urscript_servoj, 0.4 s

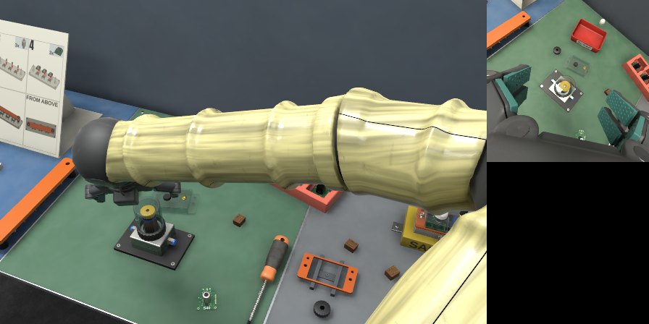R joints 131 39 54 125 -103 -54 -103, 707 -85 1020, 54 12 -83, 20 -98 -1, 112. Torso joints 576. Camera 156 -339 1613, 72 9 -68, 12 -99 -1
servoj([2.2828, 0.6794, 0.9399, 2.1730, -1.7990, -0.9454, -1.7920])
rq_move(0)
set_torso([0.576])

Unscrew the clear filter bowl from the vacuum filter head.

servoj([2.2519, 0.6732, 0.9721, 2.1403, -1.7291, -0.9859, -1.4172])
